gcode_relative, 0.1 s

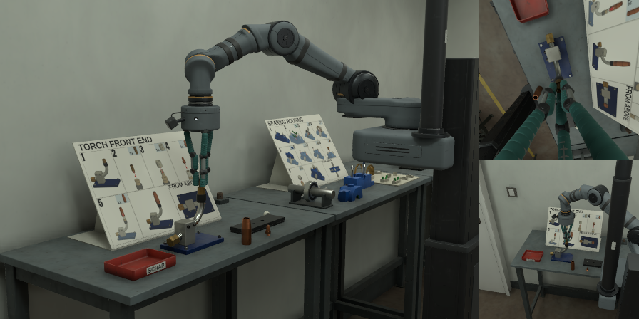R 444 448 1016, 0 0 -100, 89 46 0, 11. Base. Camera -574 1620 1306, 60 -79 -15, -80 -61 0

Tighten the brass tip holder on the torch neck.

G91 G1 X0.0 Y0.0 Z0.0 A0.1 B0.0 C-7.8 S0.0
